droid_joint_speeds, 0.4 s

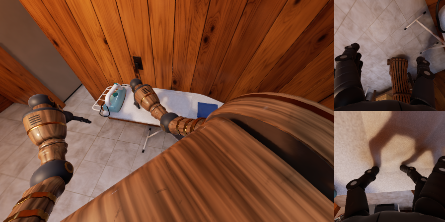R joints 41 -5 55 -4 -96 139, 668 -193 898, 0 -1 -100, -73 -69 1, 48, tips 0 -34 146, 23 103 129, 0 32 147, -23 102 129. L joints 48 0 54 0 -102 90, 699 237 975, 0 0 -100, 0 -100 0, 126, tips 0 76 145, 23 -74 147, 0 -74 147, -23 -74 147. Torso joints 868. Camera 111 -41 1584, 50 -34 -80, -56 -83 0

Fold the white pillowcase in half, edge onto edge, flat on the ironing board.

[0.02, -0.01, 0.07, 0.01, -0.08, 0.01, 0.65, 0.000, 0.007, -0.001, 0.000, 0.000, 0.000, 0.000, -0.004, -0.003, 0.000, 0.000, 0.000, -0.01, 0.00, 0.02, 0.00, -0.01, 0.00, 0.00, 0.000, 0.000, 0.000, 0.000, 0.000, 0.000, 0.000, 0.000, 0.000, 0.000, 0.000, 0.000, 0.000]
